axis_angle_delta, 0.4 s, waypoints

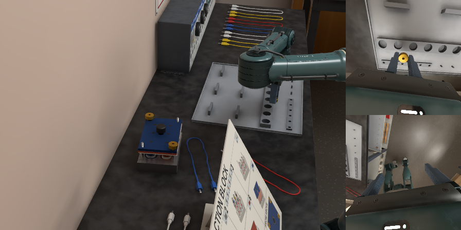R 383 -165 327, 0 0 -100, 0 -100 0, 110. L 352 316 74, 0 0 -100, 75 -67 0, 25. Base. Camera -882 1143 889, 79 -31 -52, -35 -94 2

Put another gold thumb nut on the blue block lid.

right position: 0.0 0.0 0.0
left position: -1.3 13.9 4.5; rotation: 0.00 0.00 1.00 27.1; gripper: 1.8
base: 0.0 0.0 0.0
